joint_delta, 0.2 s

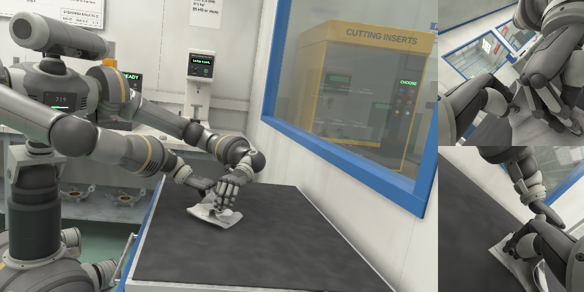R joints 98 -18 -109 79 -164 69 -82, 568 310 14, 38 18 -91, 81 40 42, 0, tips 10 51 97, 18 35 103, 2 40 104, -10 38 102, -23 40 92. L joints 68 58 -50 76 136 -71 -85, 629 263 51, 8 -50 -86, -13 85 -50, 0, tips 12 -30 105, 18 -41 105, 4 -42 106, -11 -40 103, -23 -40 91. Torso joints 192. Camera 1139 -380 383, -63 75 -20, 75 65 12

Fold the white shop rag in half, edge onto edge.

R498499498498500499501501t506516488i497485491m503492496r500500500l500500500 L501500500499500499500500t506461478i496521488m501513493r500501500l500500500
